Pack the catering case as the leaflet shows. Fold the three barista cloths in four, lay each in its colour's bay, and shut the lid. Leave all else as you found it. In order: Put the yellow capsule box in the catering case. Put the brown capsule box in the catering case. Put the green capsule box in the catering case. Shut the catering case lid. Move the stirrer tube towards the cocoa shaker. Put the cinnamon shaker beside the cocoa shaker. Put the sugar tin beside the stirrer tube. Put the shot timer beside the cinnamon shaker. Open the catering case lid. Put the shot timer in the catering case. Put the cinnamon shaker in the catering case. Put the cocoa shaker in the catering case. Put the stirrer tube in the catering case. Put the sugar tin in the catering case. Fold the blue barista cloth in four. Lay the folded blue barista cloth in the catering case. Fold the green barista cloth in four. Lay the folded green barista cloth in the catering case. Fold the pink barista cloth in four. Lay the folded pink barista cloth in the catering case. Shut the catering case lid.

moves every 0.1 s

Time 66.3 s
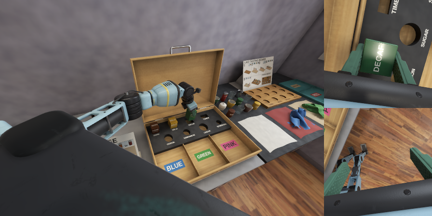C542 R638557272500600500590500456110e622502196 L549633380537592513533500406049e464574331 E526543

L498501500
Le499497502
Le500491503
Le500487504
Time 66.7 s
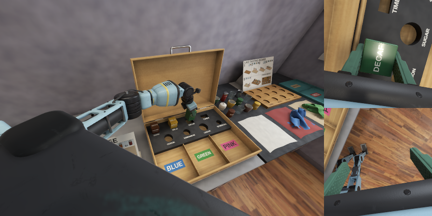C542 R638557272500600500590500456110e622502196 L549634380537592513533500406049e464572332 E526543

L500499500e501486504
Le501487504
L500499500500501500500e501487503
L500500500e502487503
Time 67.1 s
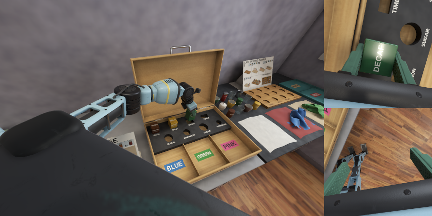C542 R638557272500600500590500456110e622502196 L549634380537592513533500406049e465566334 E526543

Le503486502
Le504486502
hold
L499500500
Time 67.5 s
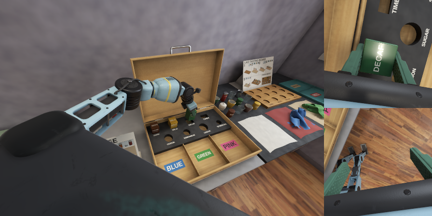C542 R638556272500600500590500456110e622502196 L549633380537592513532500405049e466561334 E526543

hold
hold
hold
L500501499
L501503499
